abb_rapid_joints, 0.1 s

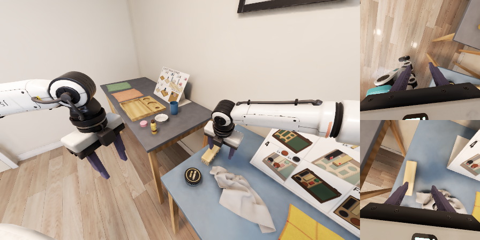R joints 104 4 -115 77 90 -71 93, 562 -18 100, 31 -11 -95, -33 -94 0, 79. L joints 139 79 -125 135 -75 93 -42, 302 314 183, 0 0 -100, 100 -9 0, 61. Torso joints 365. Base. Head 20 35. Camera 152 30 532, 77 28 -57, 34 -94 0
T_ROB_R: MoveAbsJ [103.9,4.0,-114.7,77.1,89.8,-70.9,92.5], vmax, fine, tool0;
T_ROB_R: g_MoveTo 78.9;
T_ROB_L: MoveAbsJ [138.8,79.1,-125.3,134.5,-74.9,93.3,-42.0], vmax, fine, tool0;
T_ROB_L: g_MoveTo 61.2;
Set_torso [365.4];
Set_base [0.0,0.0,0.0];
Set_head [20.1,35.1];

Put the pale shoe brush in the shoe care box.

T_ROB_R: MoveAbsJ [101.5,-0.3,-114.8,69.5,88.5,-70.5,90.4], vmax, fine, tool0;
Set_head [20.0,35.1];
